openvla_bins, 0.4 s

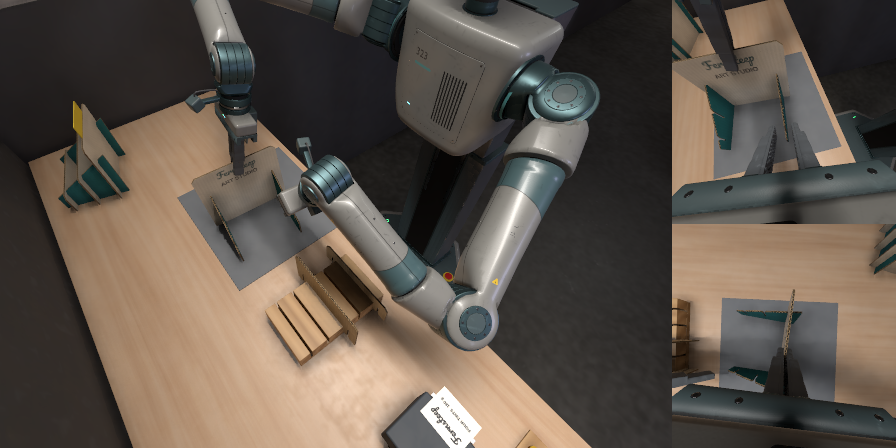R -246 -139 822, -19 65 73, -53 -69 48, 3. L -96 -54 805, -31 7 95, 85 -43 31, 28. Base. Camera 773, 1 -57 -82

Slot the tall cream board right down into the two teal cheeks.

128 129 129 128 128 128 0 129 127 128 128 128 128 56 128 128 128
